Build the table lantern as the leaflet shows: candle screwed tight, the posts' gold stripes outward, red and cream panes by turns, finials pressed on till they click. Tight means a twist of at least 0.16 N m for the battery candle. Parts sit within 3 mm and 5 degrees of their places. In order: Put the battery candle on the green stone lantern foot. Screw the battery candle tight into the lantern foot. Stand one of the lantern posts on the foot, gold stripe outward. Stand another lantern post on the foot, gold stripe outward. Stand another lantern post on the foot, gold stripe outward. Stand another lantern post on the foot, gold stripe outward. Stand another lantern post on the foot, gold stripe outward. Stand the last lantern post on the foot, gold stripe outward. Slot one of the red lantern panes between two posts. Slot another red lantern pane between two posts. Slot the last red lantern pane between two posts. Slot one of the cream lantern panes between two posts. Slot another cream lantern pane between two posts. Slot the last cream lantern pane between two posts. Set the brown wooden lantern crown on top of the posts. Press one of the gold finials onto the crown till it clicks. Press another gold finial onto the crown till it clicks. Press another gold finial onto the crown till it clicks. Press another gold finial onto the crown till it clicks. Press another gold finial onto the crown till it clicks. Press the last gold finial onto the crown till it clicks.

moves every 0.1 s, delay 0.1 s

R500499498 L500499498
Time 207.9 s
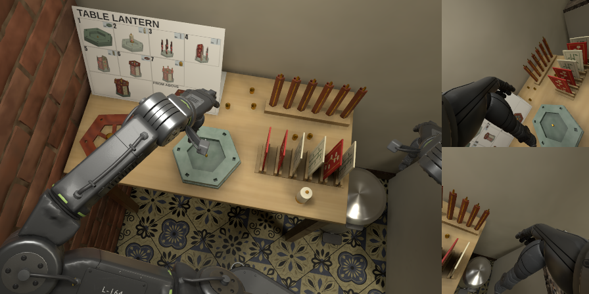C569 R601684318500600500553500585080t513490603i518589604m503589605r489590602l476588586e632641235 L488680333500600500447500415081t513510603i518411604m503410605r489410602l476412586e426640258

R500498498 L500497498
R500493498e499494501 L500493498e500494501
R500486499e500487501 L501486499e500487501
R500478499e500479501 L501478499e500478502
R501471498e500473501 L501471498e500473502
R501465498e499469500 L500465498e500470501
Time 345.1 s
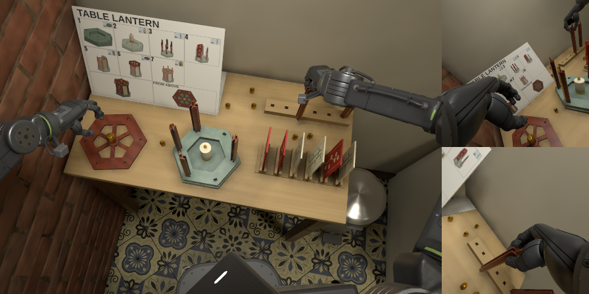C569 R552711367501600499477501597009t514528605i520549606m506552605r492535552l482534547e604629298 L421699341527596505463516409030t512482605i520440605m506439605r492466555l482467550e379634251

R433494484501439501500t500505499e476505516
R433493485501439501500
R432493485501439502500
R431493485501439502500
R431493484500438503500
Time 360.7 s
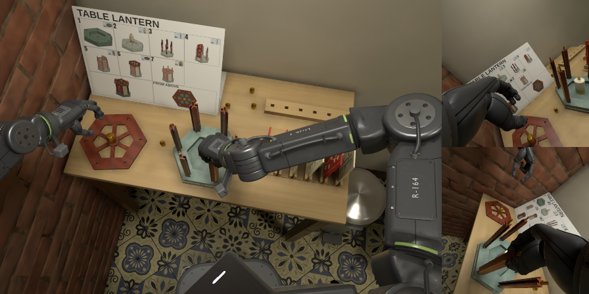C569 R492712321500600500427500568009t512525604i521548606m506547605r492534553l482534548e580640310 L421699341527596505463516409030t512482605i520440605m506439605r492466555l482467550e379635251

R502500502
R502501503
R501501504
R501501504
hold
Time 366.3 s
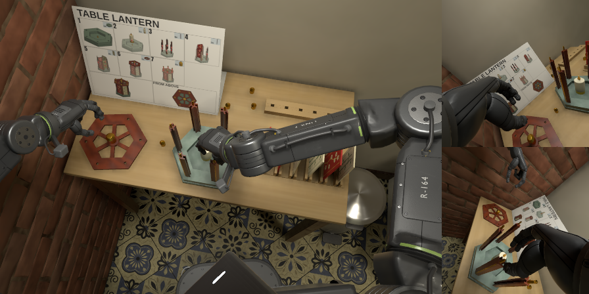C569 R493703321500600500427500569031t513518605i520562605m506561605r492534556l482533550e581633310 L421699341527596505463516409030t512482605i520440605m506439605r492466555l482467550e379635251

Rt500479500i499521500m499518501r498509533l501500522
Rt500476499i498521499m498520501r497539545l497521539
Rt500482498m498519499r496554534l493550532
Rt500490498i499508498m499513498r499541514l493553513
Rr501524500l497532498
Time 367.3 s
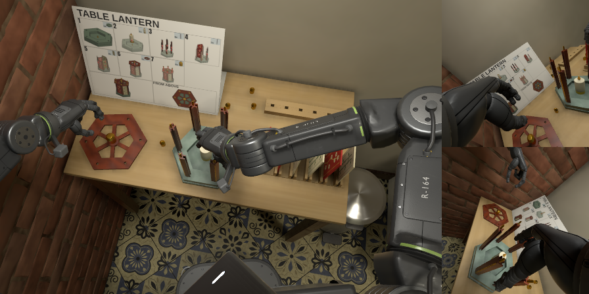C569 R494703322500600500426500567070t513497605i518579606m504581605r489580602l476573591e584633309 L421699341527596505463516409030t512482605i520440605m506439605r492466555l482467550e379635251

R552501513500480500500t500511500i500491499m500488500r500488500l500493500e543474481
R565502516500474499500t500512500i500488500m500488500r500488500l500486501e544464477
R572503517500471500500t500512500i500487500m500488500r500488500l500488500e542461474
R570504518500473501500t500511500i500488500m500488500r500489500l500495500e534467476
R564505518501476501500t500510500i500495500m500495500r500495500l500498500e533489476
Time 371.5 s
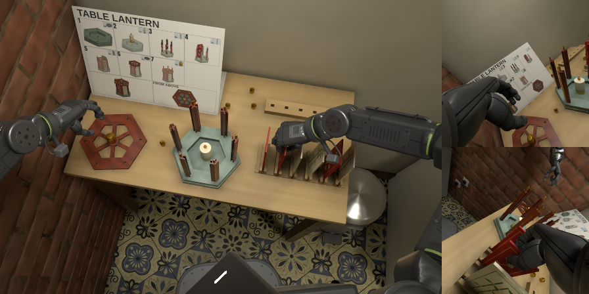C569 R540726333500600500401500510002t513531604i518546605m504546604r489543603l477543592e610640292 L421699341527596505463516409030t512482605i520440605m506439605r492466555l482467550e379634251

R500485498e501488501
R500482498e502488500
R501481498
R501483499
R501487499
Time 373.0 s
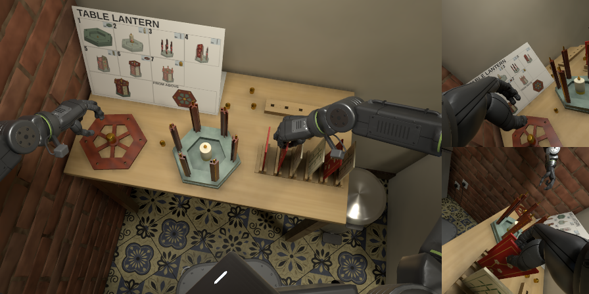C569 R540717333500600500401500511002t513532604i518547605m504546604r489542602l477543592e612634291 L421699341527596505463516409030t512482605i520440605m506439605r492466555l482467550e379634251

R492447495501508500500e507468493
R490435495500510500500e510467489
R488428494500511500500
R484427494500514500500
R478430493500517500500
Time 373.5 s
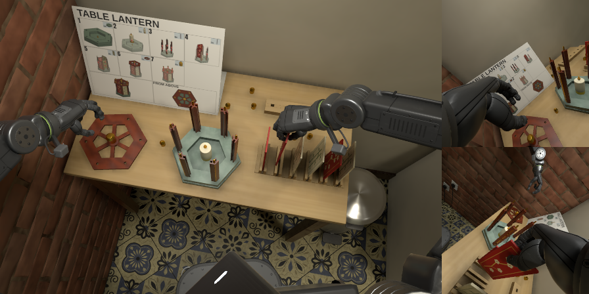C569 R536695332500600501403500523002t513532604i518547605m504546604r489542602l477543592e615622287 L421699341527596505463516409030t512482605i520440605m506439605r492466555l482467550e379634252

R467441491500525500500
R456452490500533500500e477468514
R444465488500542500500e462474527
R434474488501549501500
R427479489502554502500
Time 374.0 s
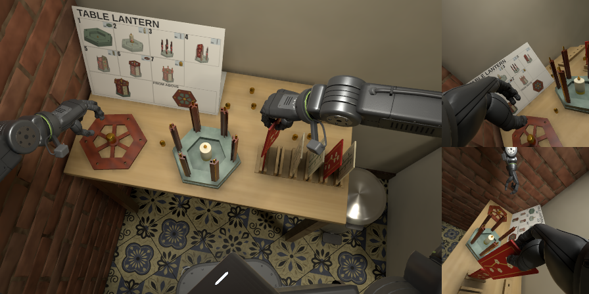C569 R522676329502600500418502557002t513532604i518547605m504546604r489542602l477543592e606610293 L421699341527596505463516409030t512482605i520440605m506439605r492466555l482467550e379634252

R423481489503556502500e402478547
R422483489504555502500e384468536
R424486487503553501500e373458518
R433492487503546501500e380458500
R445497487503537500500e397464487
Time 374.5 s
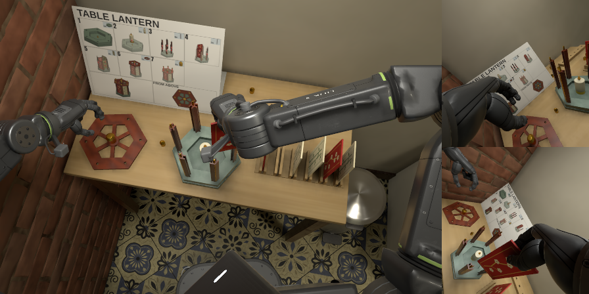C569 R493669326503600500475500597002t513532604i518547605m504546604r489542602l477543592e565597306 L421699341527596505463516409030t512482605i520440605m506439605r492466555l482467550e379634251

R464502490502524500500e427476484
R480504494501514500500e454486487
R492504497e476493492
R498503499
hold
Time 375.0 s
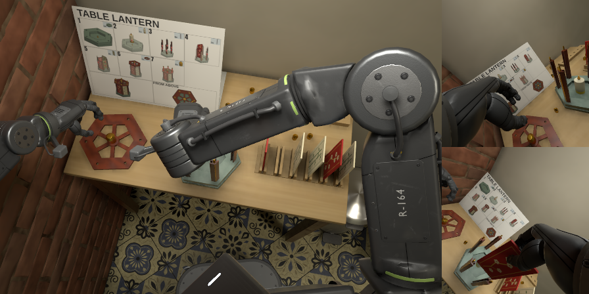C569 R481670323503600501503498600002t513532604i518547605m504546604r489542602l477543592e546590302 L421699341527596505463516409030t512482605i520440605m506439605r492466555l482467550e379634252

hold
hold
hold
R502500498
R503500497
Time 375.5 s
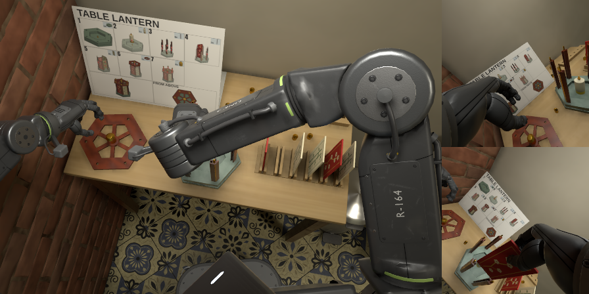C569 R480671323503600501503498600002t513532604i518547605m504546604r489542602l477543592e545590301 L421699341527596505463516409030t512482605i520440605m506439605r492466555l482467550e379634251

hold
R502501497
R502503498
R502507498
R502510499
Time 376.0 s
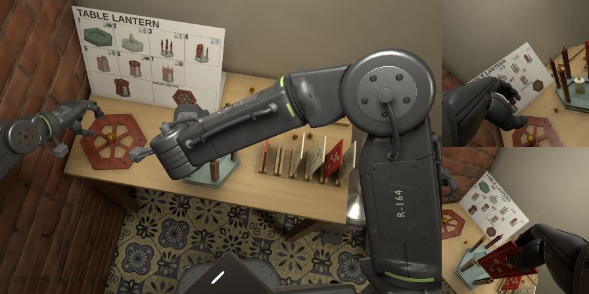C569 R481671323503600501503498600002t513532604i518547605m504546604r489542602l477543592e545591302 L421699341527596505463516409030t512482605i520440605m506439605r492466555l482467550e379634251

R501512499
R501512499
R501510499
R502507499
R502504499
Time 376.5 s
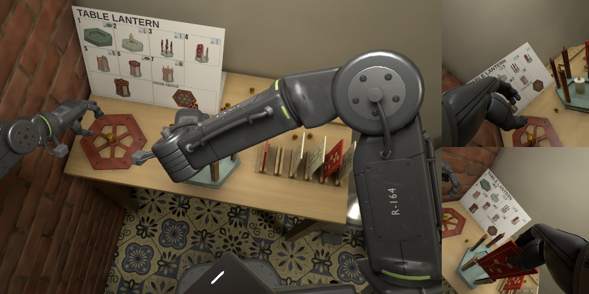C569 R480676323503600501503499600002t513532604i518547605m504546604r489542602l477543592e544593303 L421699341527596505463516409030t512482605i520440605m506439605r492466555l482467550e379634251

hold
hold
R501500499
hold
hold
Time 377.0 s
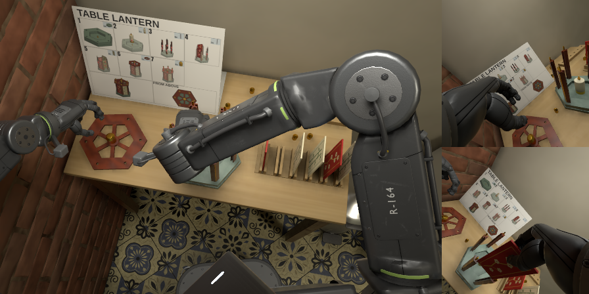C569 R481677323503600501503498600002t513532604i518547605m504546604r489542602l477543592e544593303 L421699341527596505463516409030t512482605i520440605m506439605r492466555l482467550e379634251

R502500499501499500500
hold
R502501498
R501501498
R501502499
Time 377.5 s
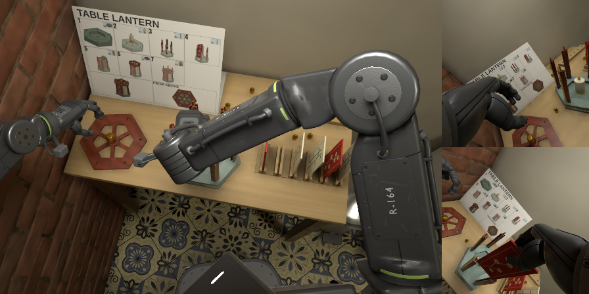C569 R481677323503600502502498600002t513532604i518547605m504546604r489542602l477543592e544594303 L421699341527596505463516409030t512482605i520440605m506439605r492466555l482467550e379634251

R501503499
R501503499
R502503499
R502502499
hold
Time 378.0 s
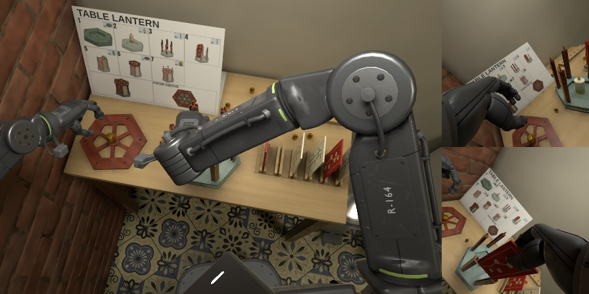C569 R481678323503600502502498600002t513532604i518547605m504546604r489542602l477543592e543594303 L421699341527596505463516409030t512482605i520440605m506439605r492466555l482467550e379634251

hold
hold
R501501499
R501504499e501508505
R500508499e501514508
R500513499e501518509
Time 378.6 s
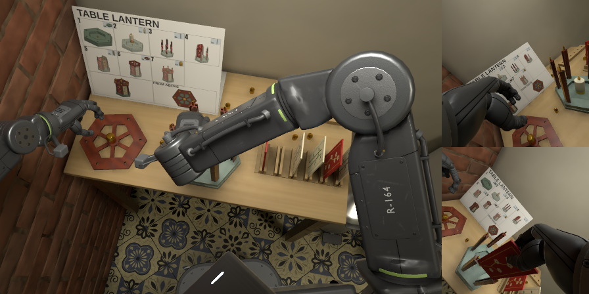C569 R481679323503600502502498600002t513532604i518547605m504546604r489542602l477543592e543596304 L421699341527596505463516409030t512482605i520440605m506439605r492466555l482467550e379634252

R500519500e498521509
R500525500e499527511
R500531500e499534513
R501537499e500541514
R501542499500500501500e499546513
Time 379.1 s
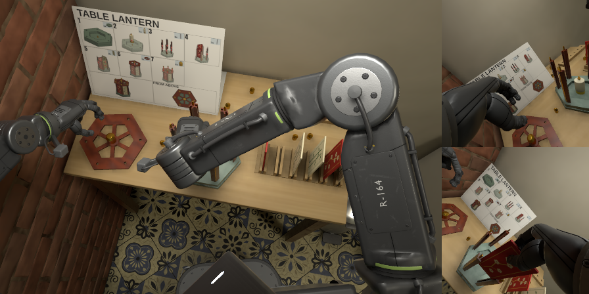C569 R480688323503600502502498600002t513532604i518547605m504546604r489542602l477543592e543607309 L421699341527596505463516409030t512482605i520440605m506439605r492466555l482467550e379634251

R501546499e501552512
R501549499e499553509
R501550499e498552506
R502548498e499549504
R501544498e500548501
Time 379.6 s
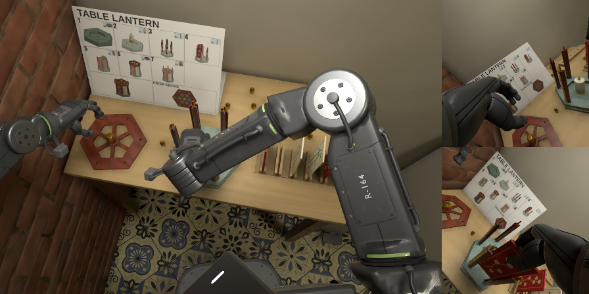C569 R480706323503600502502498600002t513532604i518547605m504546604r489542602l477543592e543626312 L421699341527596505463516409030t512482605i520440605m506439605r492466555l482467550e379634251

R502536498e502538500
R502528499
R502519499
R501512499t500502500
Rt500501500i500499500
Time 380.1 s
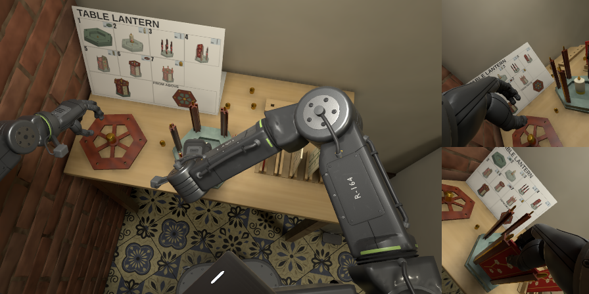C569 R480719323503600502502498600002t513532604i518547605m504546604r489542602l477543592e543637312 L421699341527596505463516409030t512482605i520440605m506439605r492466555l482467550e379634251

Rt500499500i500501500r500501500l500501500
R501501499i500502500m500502500r500502500l500502500
Rt500498500i500502500m500503500r500503500l500503500
Rt500497500i500503500m500504500r500503500l500503500
Rt500494500i500506500m500506500r500507500l500506500
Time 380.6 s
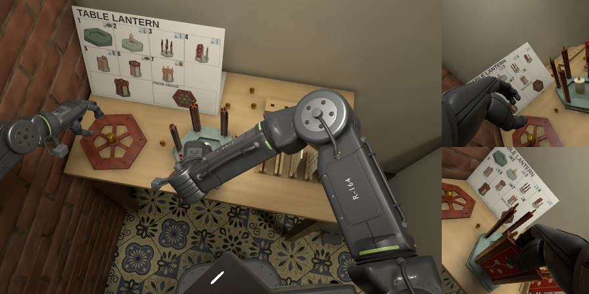C569 R480720323503600502502498600006t513530605i518549605m504548604r489544602l477545592e542637312 L421699341527596505463516409030t512482605i520440605m506439605r492466555l482467550e379634252

Rt500492500i500508500m500508501r500510500l500514500
Rm500507501l500512500
Rr500508500
Rt500498500l500504500
hold
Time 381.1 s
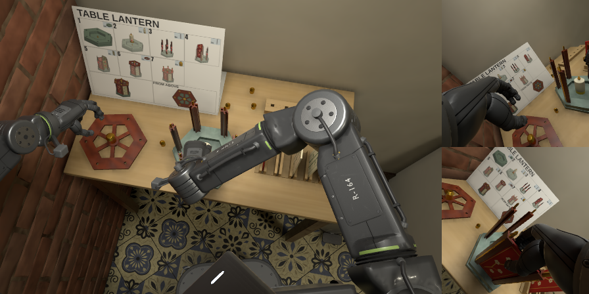C569 R480720323503600502502498600022t513522605i518557605m504557605r489556602l477558592e542637312 L421699341527596505463516409030t512482605i520440605m506439605r492466555l482467550e379634252

hold
hold
R501492499
R501485499
R502473500500499500500e502476502
R503463501500496500500e503462502 Le500500501
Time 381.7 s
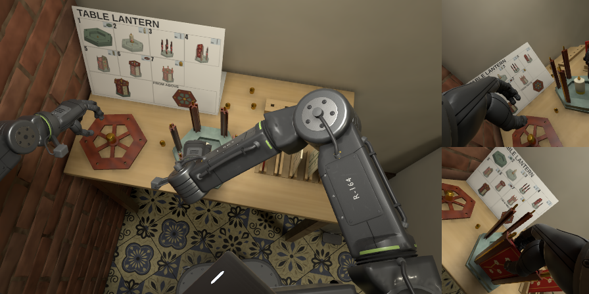C569 R480718323503600502502498600023t513521605i518557605m504557605r489558602l477560592e543635312 L421699341527596505463516409030t512482605i520440605m506439605r492466555l482467550e379634252

R508454506500489500500e515452502
R513448512500480500500e532451502
R522446521499468500500e560460502
R531445528499458500500
R542447532499454500500
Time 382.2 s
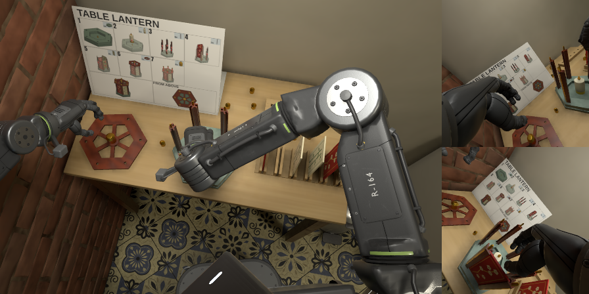C569 R484700327502600502480499598023t513521605i518557605m504557605r489558602l477560592e558618313 L421699341527596505463516409030t512482605i520440605m506439605r492466555l482467550e379634252

R550450530500455501500
R557458524500460502500
R561469517500465502500
R562491509499466501500e571501471
R560513504499465501500e563524475
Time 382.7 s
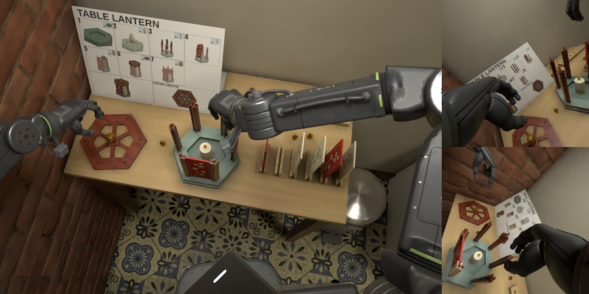C569 R504684337501600502431499573023t513521605i518557605m504557605r489558602l477560592e589607303 L421699341527596505463516409030t512482605i520440605m506439605r492466555l482467550e379634252

R556537499499461501500e554543480
R552553496499459501500
R545560494500461501500
R537558493500465501500
R526547494501474501500
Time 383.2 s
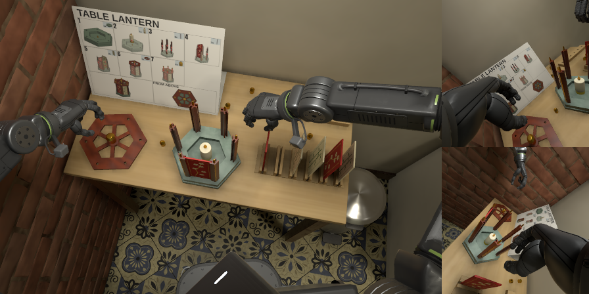C569 R524699337500600500405500530023t513521605i518557605m504557605r489558602l477560592e605625297 L421699341527596505463516409030t512482605i520440605m506439605r492466555l482467550e379634252

R517535495500482500500
R510521496501490500500
R505511498
hold
hold
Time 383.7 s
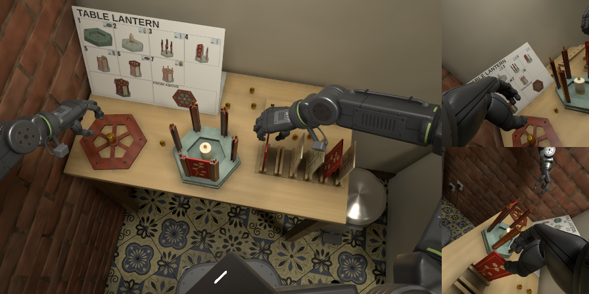C569 R529711335500600500401500511023t513521605i518557605m504557605r489558602l477560592e606634296 L421699341527596505463516409030t512482605i520440605m506439605r492466555l482467550e379634251

R501500499500500500500
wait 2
R500504499
R500511499
R500521499
R500529499e490514506
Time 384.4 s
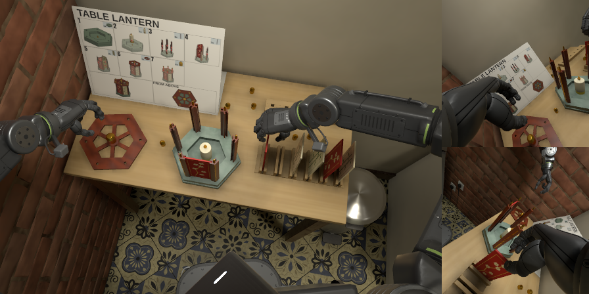C569 R529713335500600500401500511023t513521605i518557605m504557605r489558602l477560592e606636296 L421699341527596505463516409030t512482605i520440605m506439605r492466555l482467550e379634252

R499532499e489518506
R500532499e490517505
R500526499
R500518499
R501511498
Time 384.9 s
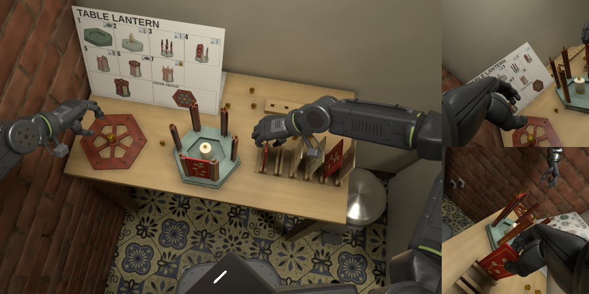C569 R529724336500600500401500511023t513521605i518557605m504557605r489558602l477560592e603641298 L421699341527596505463516409030t512482605i520440605m506439605r492466555l482467550e379634251

hold
hold
Rt500504500i500497500m500497500r500497500l500497500
Rt500506500i500495500m500495500r500495500l500495500
Rt500506500m500495500r500495500l500494499
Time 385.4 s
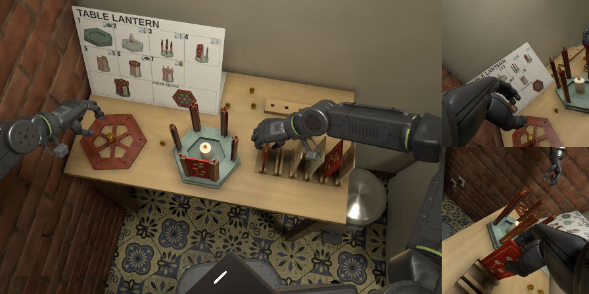C569 R529726335500600500401500511020t513523605i518556605m504556605r489556602l476559592e602642298 L421699341527596505463516409030t512482605i520440605m506439605r492466555l482467550e379634251

Rt500505500i500495500m500495500r500495500l500494499
Rt500505500i500495500m500495500r500495500l500494500
Rt500505500i500495500m500495500r500495500
Rt500505500i500495500m500495500r500495500l501495500
Rt500505500i500495500m500494500r500495500l501494500
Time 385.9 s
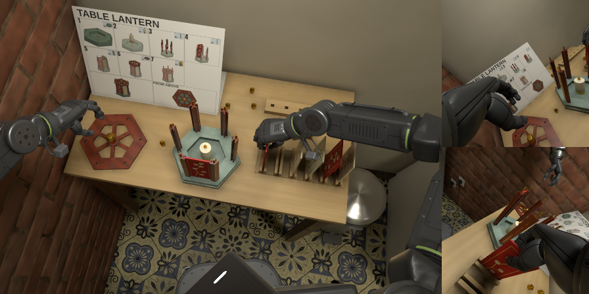C569 R529726335500600500401500511004t513531605i518548605m504548606r489549602l476550592e602642298 L421699341527596505463516409030t512482605i520440605m506439605r492466555l482467550e379634251

Rt500505500i500494500m500494500r500494500l500494500
Rt500503499i499498499m500500499r500495500l500495500
R501499499i499499499
R501497499i499499498
R501494499i500501499
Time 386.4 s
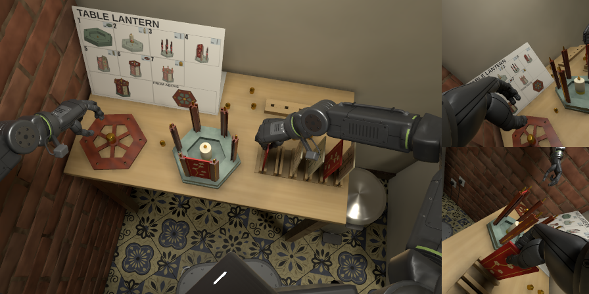C569 R529726335500600500401500511001t513531605i517545606m504545605r489543603l477543592e602642298 L421699341527596505463516409030t512482605i520440605m506439605r492466555l482467550e379634252

R500489499
R500485499
R500482499
R501481499
R501484499
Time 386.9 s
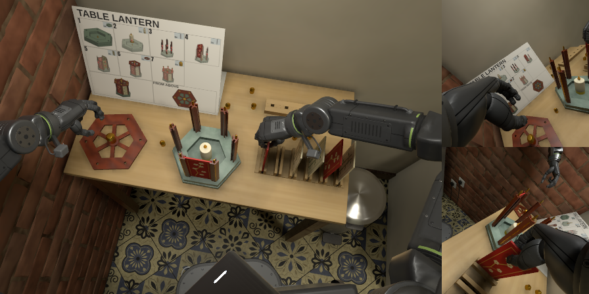C569 R529722335500600501401500511002t513532605i518546605m504546605r489543603l477542592e604639297 L421699341527596505463516409030t512482605i520440605m506439605r492466555l482467550e379634251

R501487499
R501492499
R500495499i500498499
hold
hold
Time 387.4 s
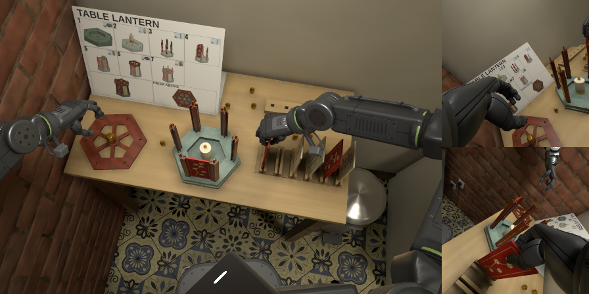C569 R529718335500600500401500511002t513532605i518547605m504546605r489542603l477542592e605638297 L421699341527596505463516409030t512482605i520440605m506439605r492466555l482467550e379634251

hold
hold
hold
R498490500500499500500
R495479502500496500500
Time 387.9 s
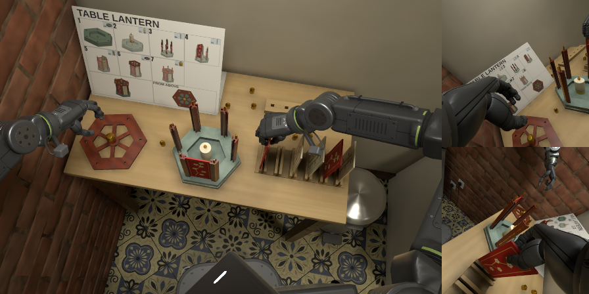C569 R529718335500600500401500511002t513532605i518547605m504546605r489542603l477542592e605638297 L421699341527596505463516409030t512482605i520440605m506439605r492466555l482467550e379634251

R491462504501493500500e495484505
R486449506501489500500e494479506
R483437508501487500500e491475508
R480429509501485500500e486474510
R478425509501483500500e483474511
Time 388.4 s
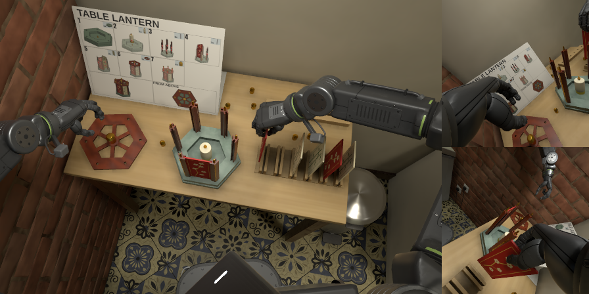C569 R525704338500600501400500501002t513532605i518547605m504546605r489542603l477542592e603632298 L421699341527596505463516409030t512482605i520440605m506439605r492466555l482467550e379634252

R475425509502480500500e476474514
R470430508502476500500e467477518
R465438508503473499500
R463454506502473499500
R465470505502476499500
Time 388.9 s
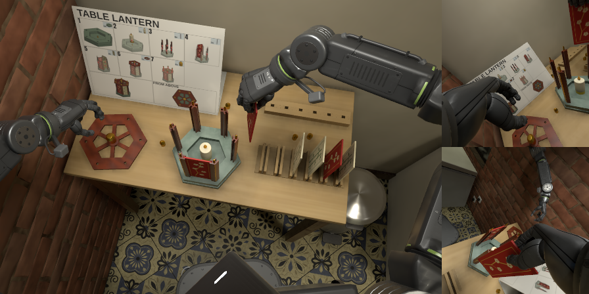C569 R515677342500600504403501474002t513532605i518547605m504546605r489542603l477542592e594622304 L421699341527596505463516409030t512482605i520440605m506439605r492466555l482467550e379634252

R474486502502483500500
R483497501501490500500
hold
hold
hold
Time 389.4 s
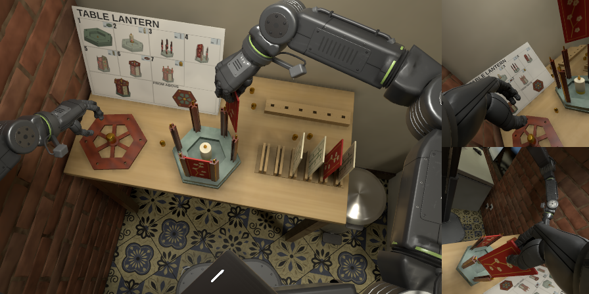C569 R504670344499600505412502453002t513532605i518547605m504546605r489542603l477542592e582621309 L421699341527596505463516409030t512482605i520440605m506439605r492466555l482467550e379634251

hold
hold
R501500500
R501501500501499500500
R501501500
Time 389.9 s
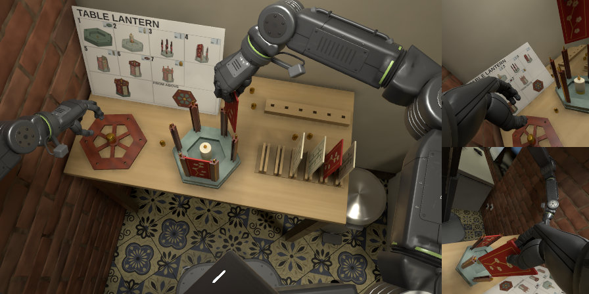C569 R504671344499600505412502453002t513532605i518547605m504546605r489542603l477542592e582621309 L421699341527596505463516409030t512482605i520440605m506439605r492466555l482467550e379634251

R501501500
R501504499
R501507499
R501511499
R501512499
